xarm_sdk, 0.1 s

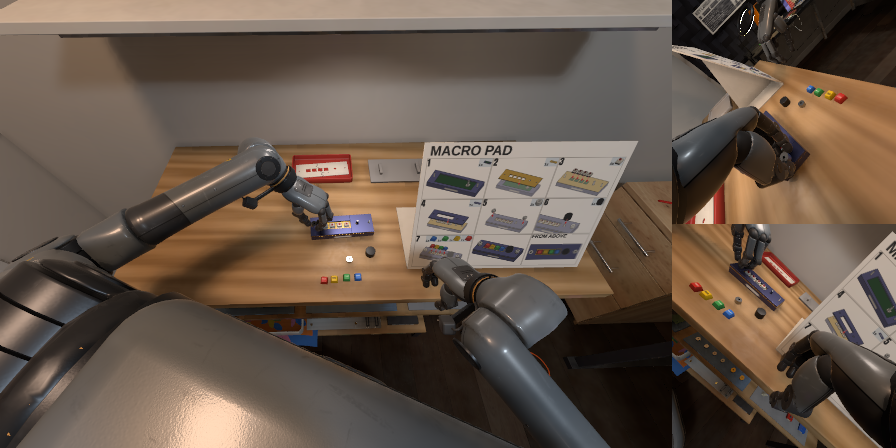R 370 -100 53, -5 -3 -100, 85 52 -6, 31, tips 17 23 123, 26 71 125, 6 71 125, -13 40 67. L 442 221 41, 1 0 -100, -20 98 -1, 12, tips 16 -33 123, 25 -61 125, 6 -60 124, -14 -42 56. Head 22 56. Camera 116 27 596, 52 21 -83, 37 -93 0
right.set_servo_cartesian([369.9, -100.5, 53.2, -176.8, 0.0, 121.2])
right.set_gripper_position(277)
right.move_thumb(16.7, 22.8, 123.4)
right.move_index(25.7, 70.6, 124.6)
right.move_middle(5.6, 70.6, 124.5)
right.move_ring(-13.1, 40.5, 66.9)
left.set_servo_cartesian([442.3, 221.4, 40.9, -179.6, 0.8, -168.6])
left.set_gripper_position(103)
left.move_thumb(15.9, -32.6, 123.0)
left.move_index(24.8, -61.0, 124.6)
left.move_middle(5.6, -60.4, 123.9)
left.move_ring(-13.5, -42.5, 56.4)
head.move(21.9, 56.0)

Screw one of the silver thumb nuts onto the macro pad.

right.set_servo_cartesian([369.7, -100.4, 53.3, -176.9, 0.0, 121.2])
right.set_gripper_position(276)
right.move_thumb(16.8, 23.4, 123.9)
right.move_index(25.7, 70.2, 124.6)
right.move_middle(5.6, 70.2, 124.7)
right.move_ring(-13.2, 39.7, 66.4)
left.set_servo_cartesian([441.7, 220.9, 40.9, -179.1, 0.8, -145.6])
left.set_gripper_position(102)
left.move_thumb(16.0, -33.0, 122.9)
left.move_index(24.7, -61.8, 124.6)
left.move_middle(5.6, -60.8, 123.8)
left.move_ring(-13.4, -42.5, 56.4)
